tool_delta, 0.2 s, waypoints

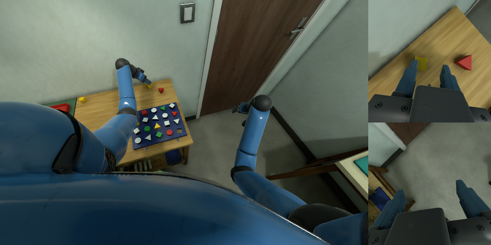R 349 606 416, 11 90 42, 97 0 -26, 94. L -271 622 701, 30 86 42, 82 0 -58, 43. Base. Camera 1486, 0 87 50, 100 0 0

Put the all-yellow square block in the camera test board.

R500500500 L504484517500500500500 B500500500
